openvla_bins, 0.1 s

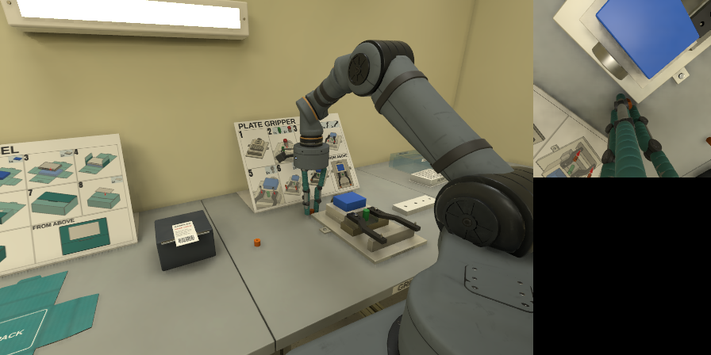R 133 94 779, 4 94 34, 42 29 -86, 22. Base. Camera 1222, -4 -94 -34

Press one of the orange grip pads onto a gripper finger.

128 128 128 128 128 128 30 128 128 128
